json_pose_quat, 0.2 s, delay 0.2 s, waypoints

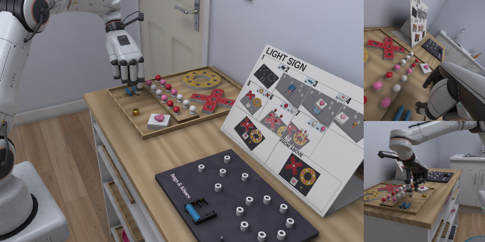R 587 235 71, -1 -1 -100, -15 -99 1, 29, tips 21 31 177, 21 102 178, 9 62 105, -14 57 93, -30 55 84. Base. Camera 51 -742 639, 51 67 -54, 79 -61 0
{"arm": {"position": [0.587, 0.235, 0.071], "rotation": [0.005, 0.997, -0.077, -0.004], "gripper": 0.029, "thumb": [0.021, 0.031, 0.177], "index": [0.021, 0.102, 0.178], "middle": [0.009, 0.062, 0.105], "ring": [-0.014, 0.057, 0.093], "little": [-0.030, 0.055, 0.084]}, "base": [0.000, 0.000, 0.000]}

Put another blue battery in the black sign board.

{"arm": {"position": [0.595, 0.270, 0.057], "rotation": [0.000, 0.997, -0.083, 0.002], "gripper": 0.028, "thumb": [0.021, 0.031, 0.176], "index": [0.021, 0.101, 0.178], "middle": [0.008, 0.062, 0.105]}}
